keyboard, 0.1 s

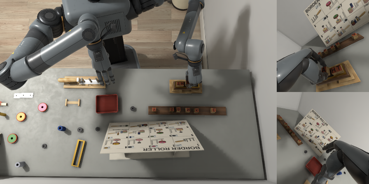R -144 833 326, 0 100 0, 25 0 -97, 96, tips 17 -13 122, 29 106 123, 6 107 125, -18 107 121. L 258 1021 325, 0 100 1, -23 -1 97, 6, tips 16 -30 123, 25 -60 125, 6 -45 64, -13 -42 57. Base. Camera 1107, -1 97 26, 100 1 0

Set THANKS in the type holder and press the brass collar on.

L> a1 f2 w1 k1 q1 x6
